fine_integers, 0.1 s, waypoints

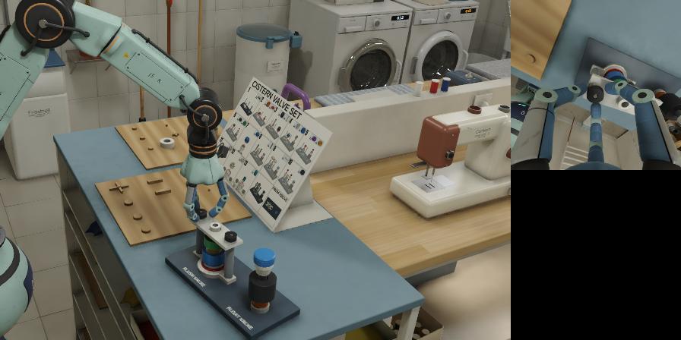R 464 -116 149, 0 0 -100, 16 -99 0, 32, tips 0 -24 147, 21 12 147, -21 12 146. Base. Camera 73 -1218 902, 37 79 -48, 92 -39 6
46410,-11557,14854,-31312,-2480,-50,3226,0,-2424,14673,2104,1193,14670,-2069,1209,14637,0,0,0

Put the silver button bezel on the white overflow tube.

46409,-11563,16506,-31328,-2282,-61,3327,0,-2522,14677,2198,1247,14674,-2181,1259,14635,4,17,-1
